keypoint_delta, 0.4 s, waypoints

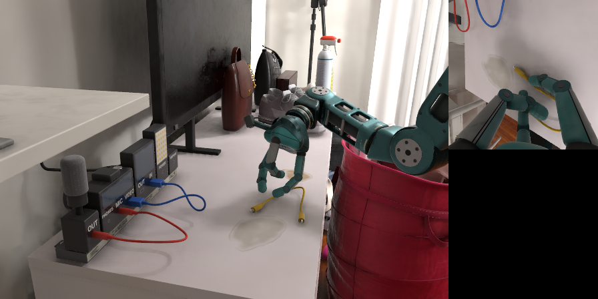R 94 363 795, -38 82 -43, 54 57 62, 30, tips 0 30 107, 17 10 152, -17 10 152. Base. Camera 405, 0 33 94, 100 0 0

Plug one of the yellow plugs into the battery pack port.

R494525495501498496505503502t500500500i501501500m500500499 B500500500
